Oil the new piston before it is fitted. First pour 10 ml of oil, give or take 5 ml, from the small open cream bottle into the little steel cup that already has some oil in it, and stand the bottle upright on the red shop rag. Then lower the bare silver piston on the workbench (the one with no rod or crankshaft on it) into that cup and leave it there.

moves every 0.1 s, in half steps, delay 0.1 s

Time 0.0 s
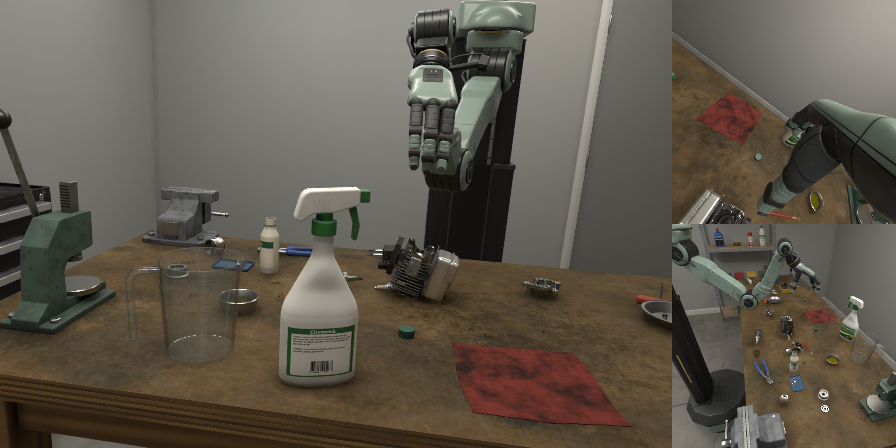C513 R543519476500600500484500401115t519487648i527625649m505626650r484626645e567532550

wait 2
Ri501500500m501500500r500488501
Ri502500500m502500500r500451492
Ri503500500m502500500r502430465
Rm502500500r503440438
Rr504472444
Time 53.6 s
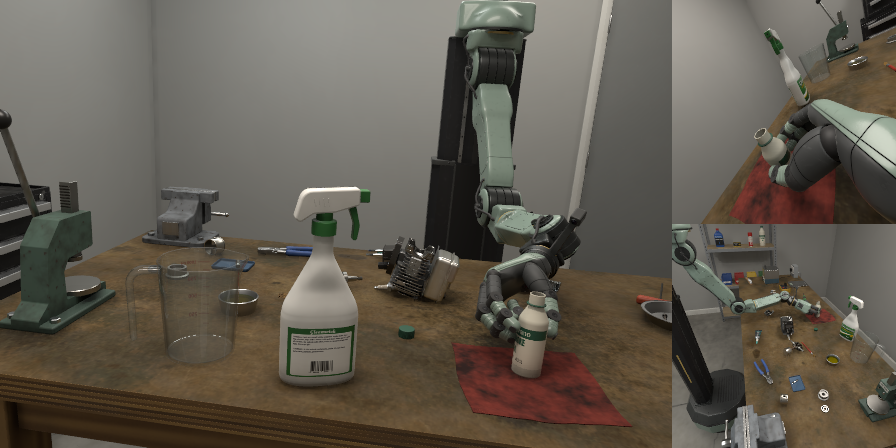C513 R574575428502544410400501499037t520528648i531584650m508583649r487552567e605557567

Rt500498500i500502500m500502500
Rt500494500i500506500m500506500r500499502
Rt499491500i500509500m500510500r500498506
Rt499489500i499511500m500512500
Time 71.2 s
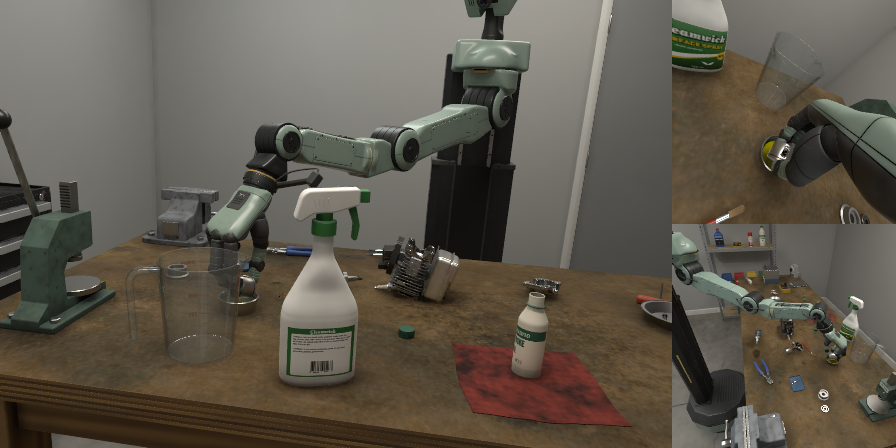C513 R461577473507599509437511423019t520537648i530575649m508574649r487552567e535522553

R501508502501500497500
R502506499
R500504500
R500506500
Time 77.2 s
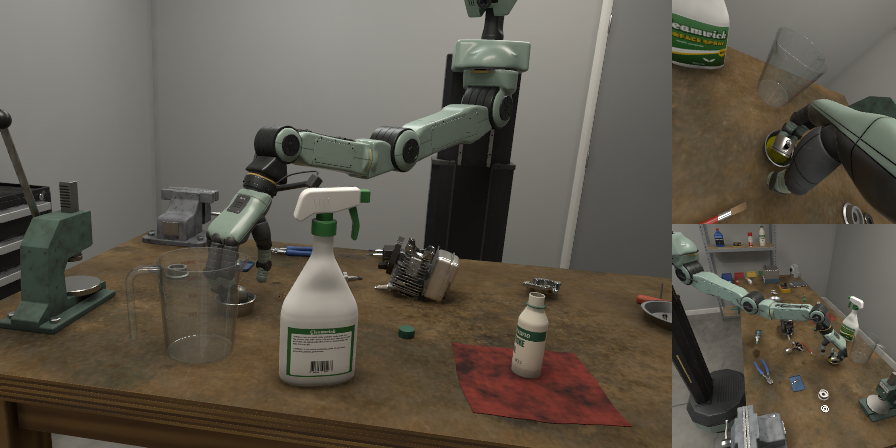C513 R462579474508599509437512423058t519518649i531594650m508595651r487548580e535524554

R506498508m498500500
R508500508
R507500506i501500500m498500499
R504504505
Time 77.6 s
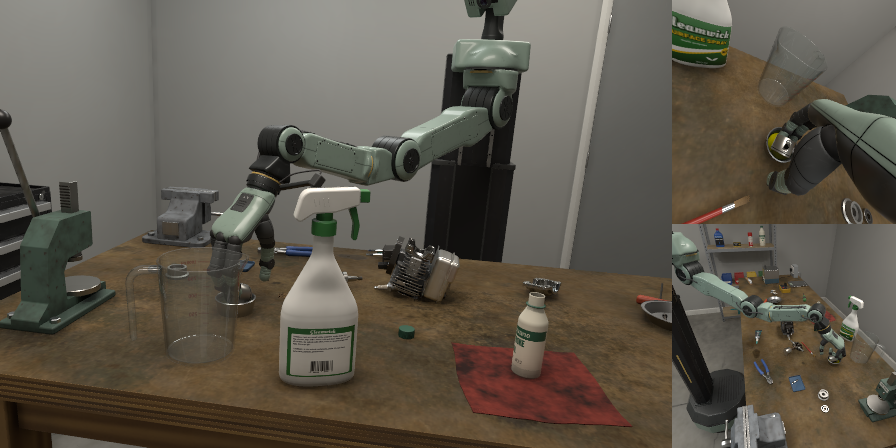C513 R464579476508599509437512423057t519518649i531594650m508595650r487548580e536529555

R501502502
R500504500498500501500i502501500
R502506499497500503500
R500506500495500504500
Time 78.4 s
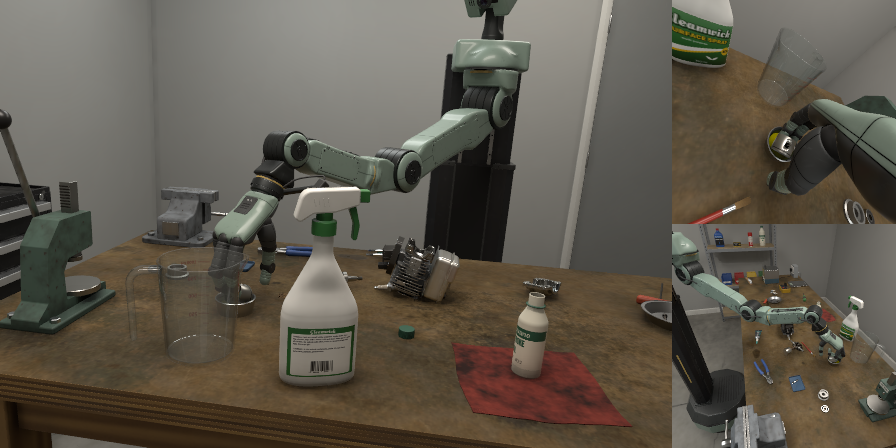C513 R463580475504600505437506423057t519518649i530594650m508593649r487548580e538535557

R499508498494500502500m499503501
R499508498497500503500
R499508498497500503500i502502501
R501508497497500503500m499505502
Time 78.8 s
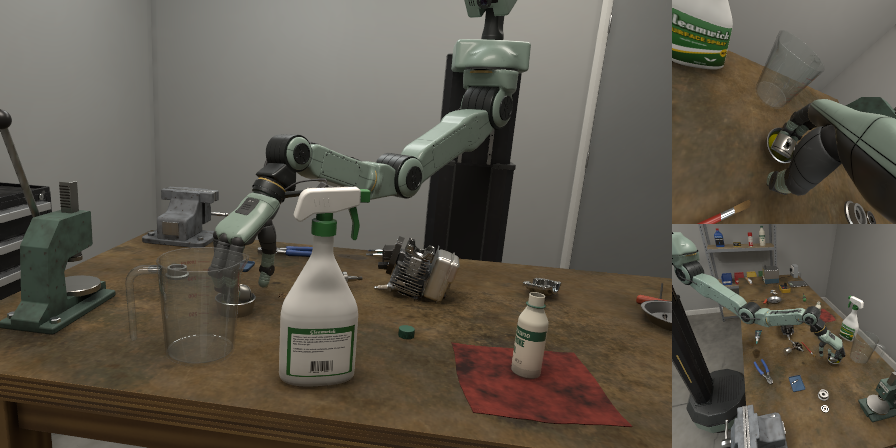C513 R463581475501600501437501422057t519518649i531595650m508592649r487548580e539539558

R501510497497500503500
R499510498496500502500m499506502
R499510498494500502500
R499508498495500504500i502501500
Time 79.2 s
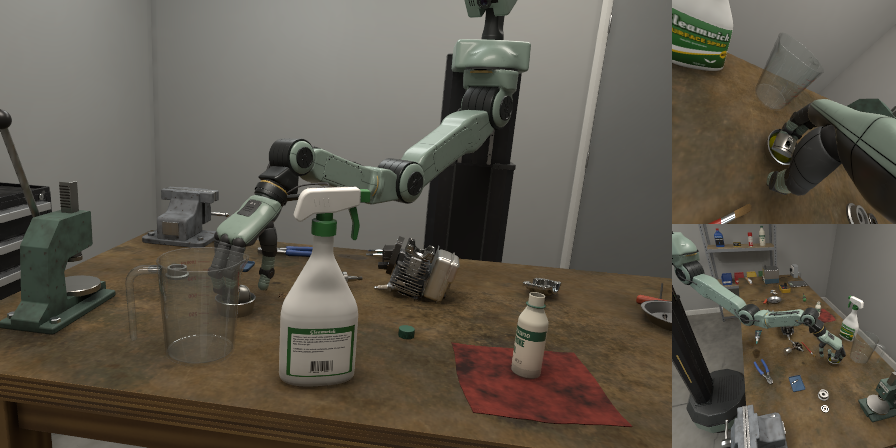C513 R463582474498600498437497423059t519518649i531596650m509596651r487548580e540543560

R499506498497500503500m498502500
R499504498497500503500m498501500
R500504500495500504500
R497504499495500504500i500498500m500499500
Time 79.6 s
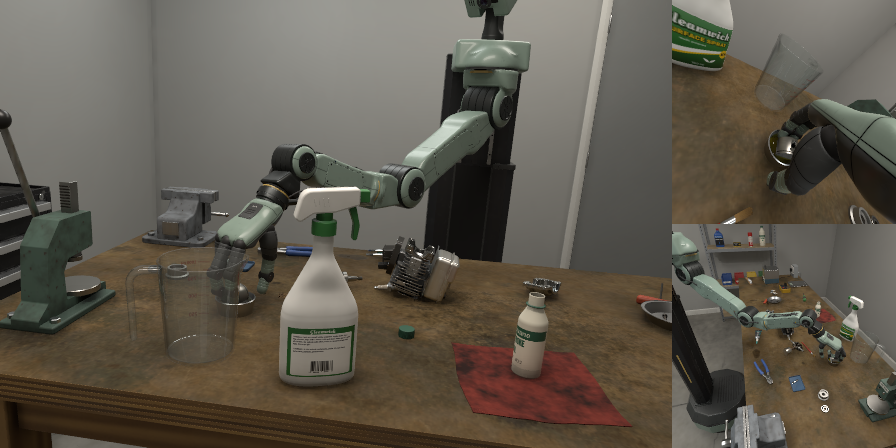C513 R463583474496600495437494423060t519518649i532597650m507597651r487548580e541545560

R497502499495500504500i498498500m501497499
hold
hold
hold
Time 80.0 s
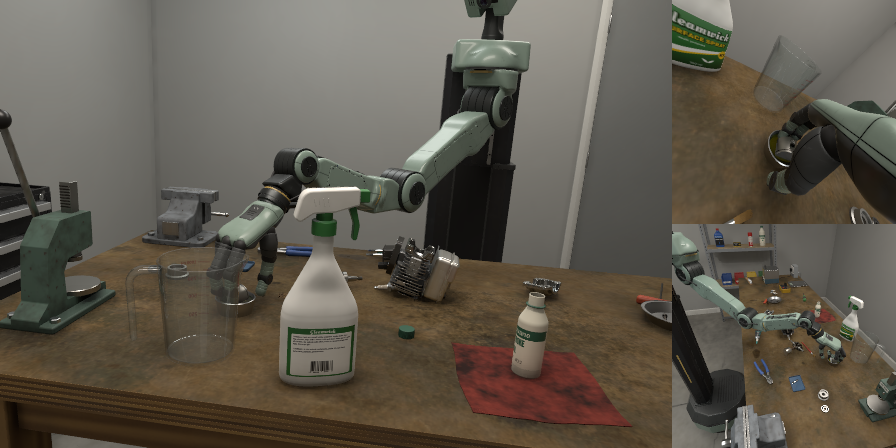C513 R462583473493599492437490423058t519518649i531595650m508595650r487548580e542548562

hold
hold
R500498500
R499498498
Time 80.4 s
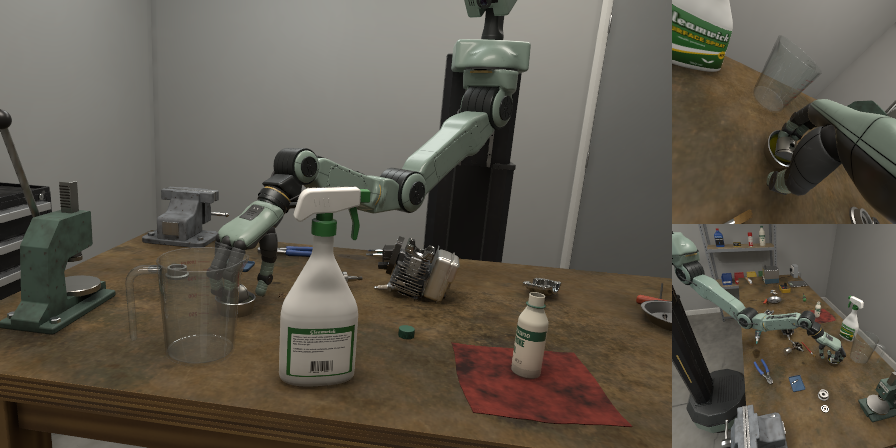C513 R462583473493599493437490423058t519518649i531595650m508595650r487548580e542548562

R497496497
R497494497
R498490496
R498490496
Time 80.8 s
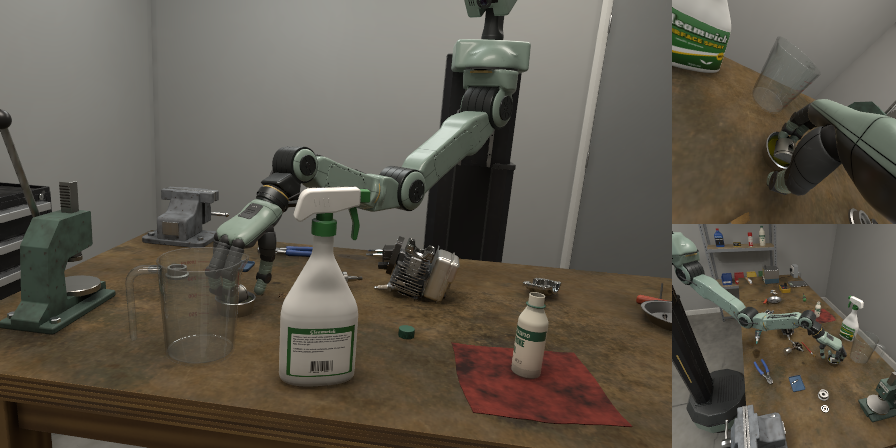C513 R461582473493600493437490423058t519518649i531595650m508595650r487548580e542546561

R498488496
R497488497
R499490498
R500490500
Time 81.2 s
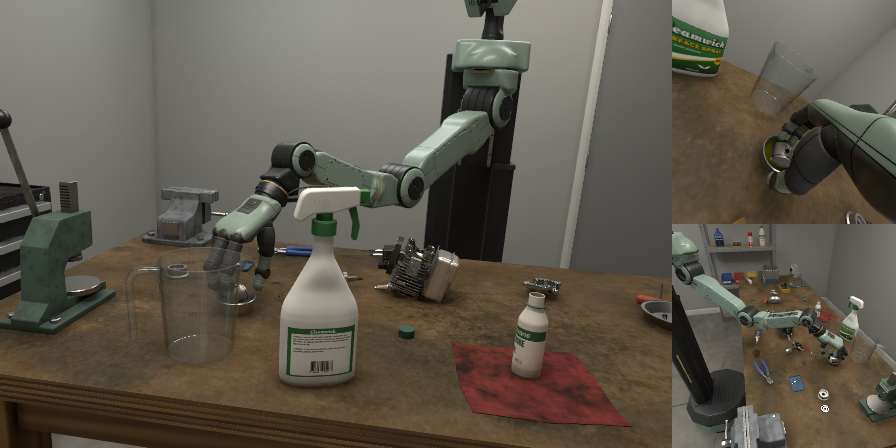C513 R461579472493600493437490423058t519518649i531595650m508595650r487548580e541544560

R500490500
R500488500
R500488500
R500488500
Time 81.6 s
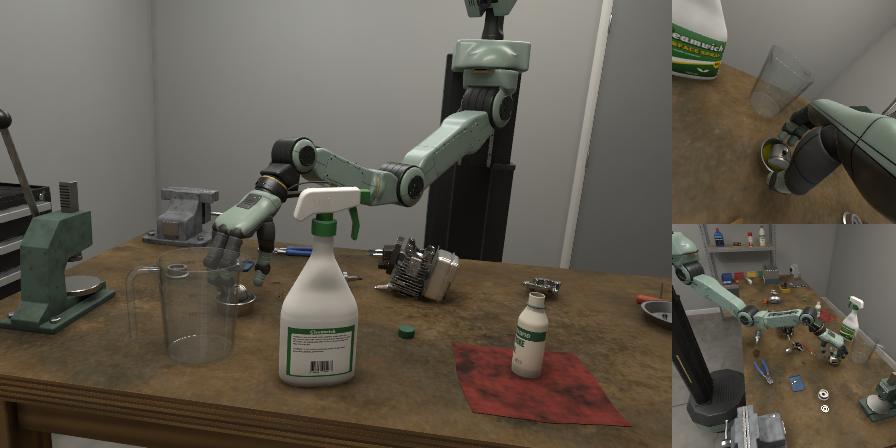C513 R461577472493599492437490423058t519518649i531595650m508595650r487548580e541544560

R502488499
R501486497
R500486500
R500488500
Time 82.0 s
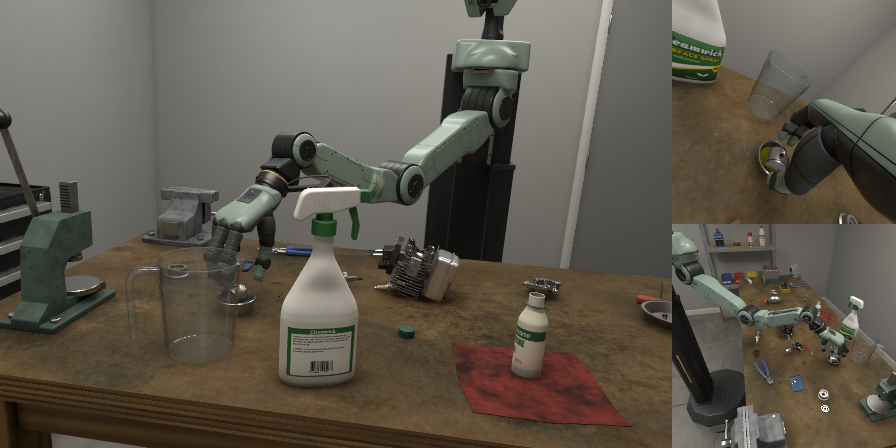C513 R461574472493599492437490423058t519518649i531595650m508595650r487548580e540543559

R501490502
hold
hold
R500500500
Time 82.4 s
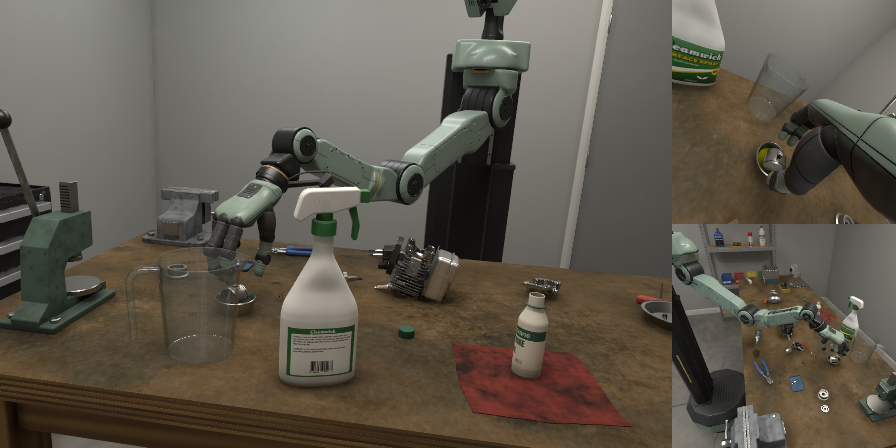C513 R461573472493599492437490423058t519518649i531595650m508595650r487548580e540543559

hold
Rt500499500m500501500
R500498500t500497500i500502500m500503500
R500494500t500499500i500501500m500501500
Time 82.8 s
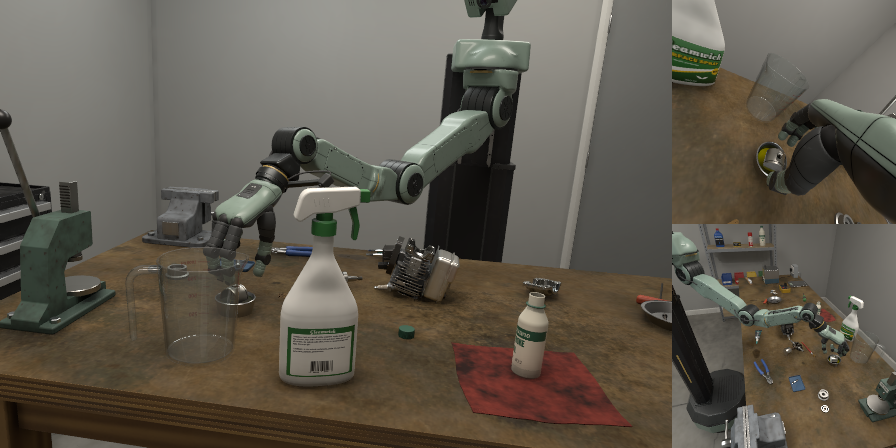C513 R461573472493599493437490423059t519517649i531595650m508596650r487548580e540542559

R500488500t501496500i500504500m500503500
R500484500t501499500i500501500m501500500
R501478502t500496500i500504500m500504500
R503472501t500499500i500500499m500501500
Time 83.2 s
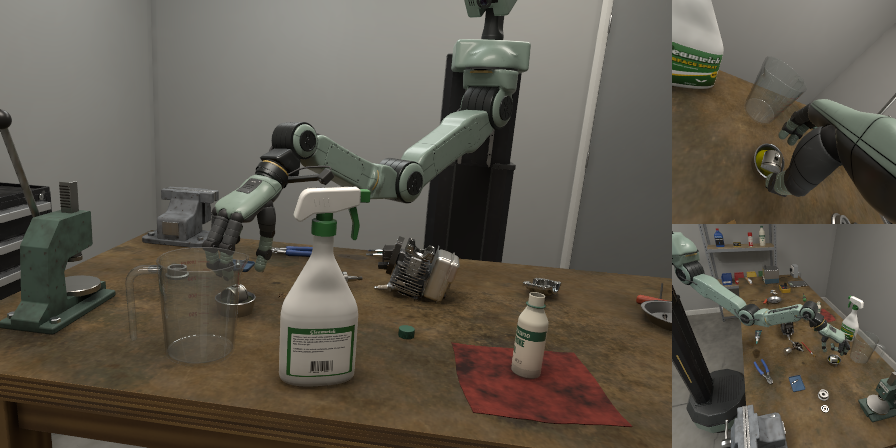C513 R461569472493599492437490423064t520514649i531598650m508598650r487548580e540541559

R503464501t500496500i500504500m500504500
R502458504t500499500i500501500m500501500
R503454507t500496500i500504500m500504500
R506452510t500499500i500501500m500501500
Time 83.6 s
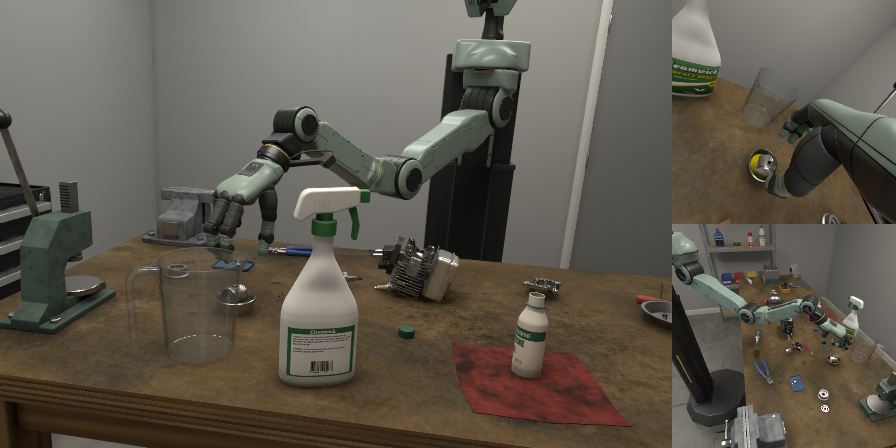C513 R461561473493599492437490423070t519512649i531601650m508601650r487548580e539539558

R511452511t500496500i500504500m500504500
R512454514t500499500i500501500m500501500
R512456514t500496500i500504500m500504500
R511460517t500499500i500501500m500501500
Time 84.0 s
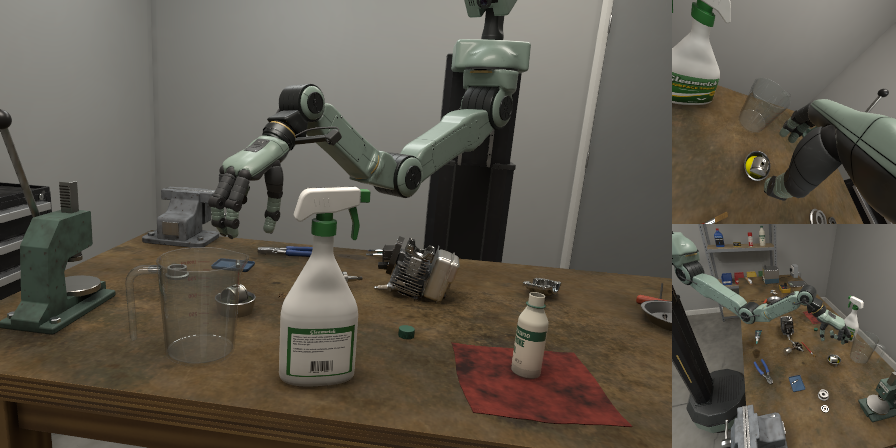C513 R464550476493599492437490423076t519509649i531604650m508604650r487548580e538538558

R511466517t500496500i500504500m500504500
R512472514t500499500i500501500m500501500
R512478512t500495500i500504500m500504500
R511482511t500498500i500501500m500501500
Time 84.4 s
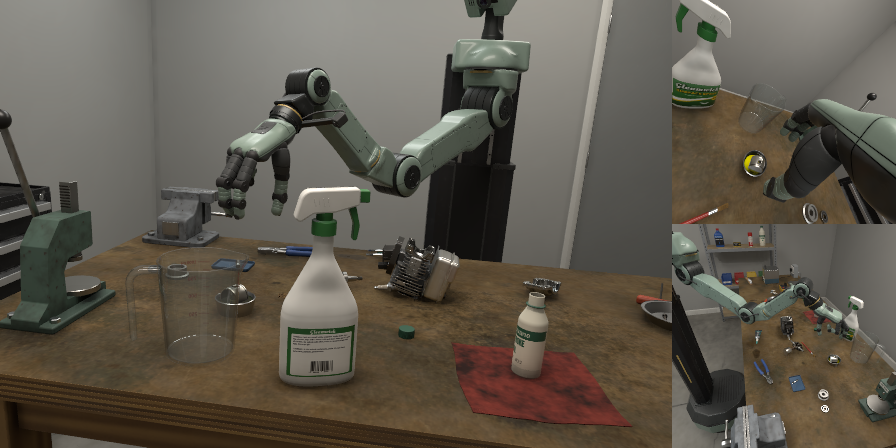C513 R466544479493599492437490423082t519506649i531607650m508607650r487548580e538538559

R508488510t500495500i500504500m500504500
R505492507t500494500i500506500m500507500
R503496503t500491500i500510500m500510500
Rt500490500m500511500
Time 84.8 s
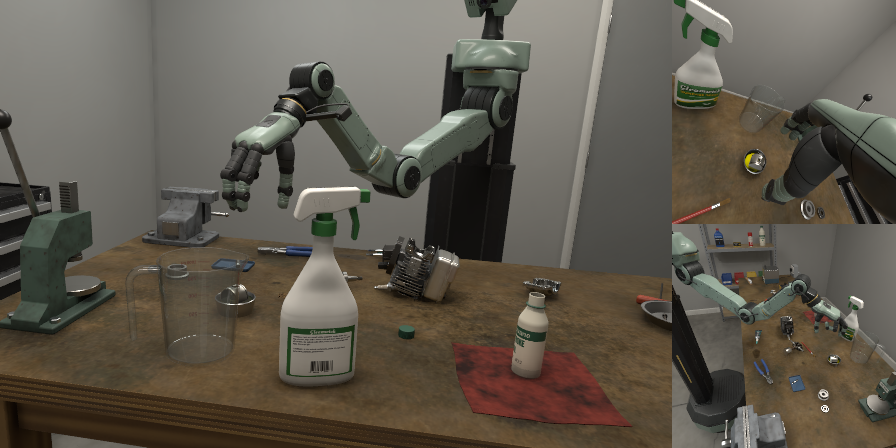C513 R468542481493599492437490423094t519500649i531612650m508613650r487548580e538538559

Rt500489499i500510499m500511500
hold
Ri500505499
hold
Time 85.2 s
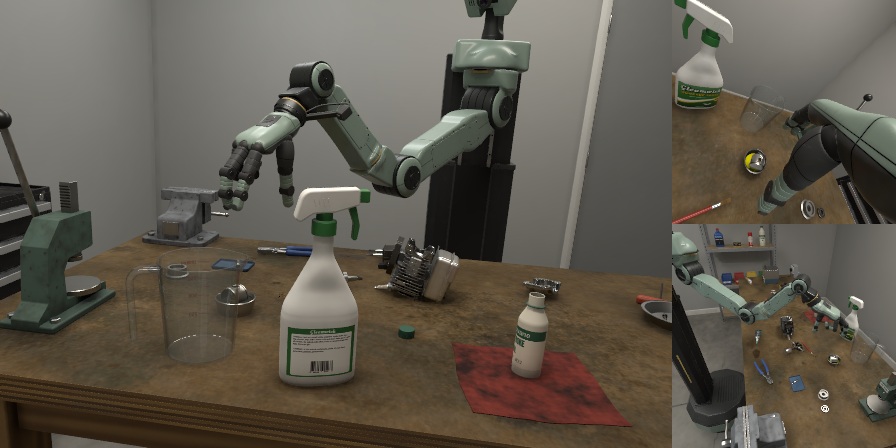C513 R468542481493600493437490423115t519488648i531624649m508625650r487548580e538538559

Rt500499500
hold
hold
hold
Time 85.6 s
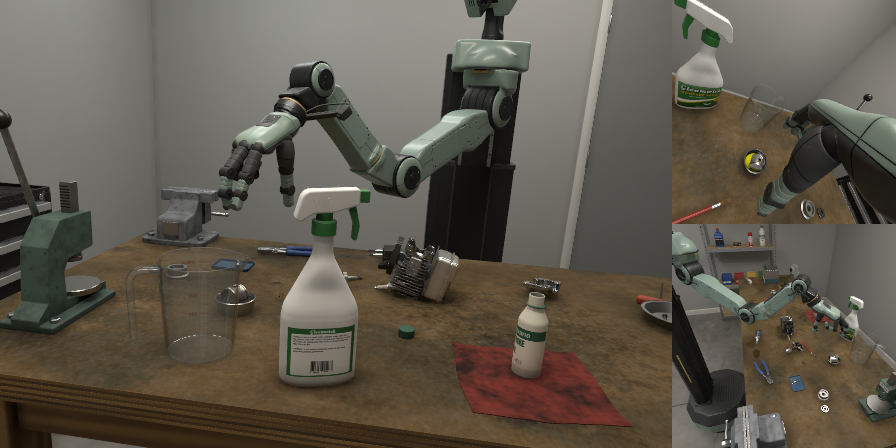C513 R468542481493600493437490423115t519487647i531625649m508625650r487548580e538538559

hold
hold
hold
hold
